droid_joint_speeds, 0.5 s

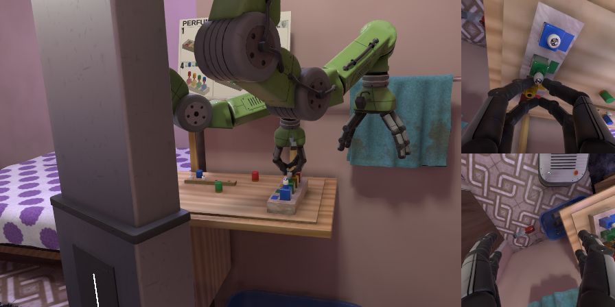R joints 6 -25 74 65 121 147 24, 459 -236 238, 2 0 -100, -1 100 0, 126, tips 18 -74 147, 18 74 147, -18 74 147, -18 -74 147. L joints -24 9 20 73 128 115 113, 539 62 118, 20 17 -97, -64 77 0, 9, tips 18 12 146, 18 -12 146, -18 -4 144, -18 7 144. Torso joints 829. Base. Camera -461 -593 472, 72 65 -24, 66 -75 -4

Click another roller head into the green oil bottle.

[0.00, 0.00, 0.00, 0.00, 0.00, 0.00, 0.00, 0.00, 0.000, 0.000, 0.000, 0.000, 0.000, 0.000, 0.000, 0.000, 0.000, 0.000, 0.000, 0.000, 0.00, 0.01, -0.04, -0.03, 0.04, -0.08, 0.05, 1.00, 0.001, -0.017, -0.010, 0.000, 0.023, -0.018, 0.000, 0.024, -0.019, 0.000, -0.023, -0.016, 0.000, 0.000, 0.000, 0.000]
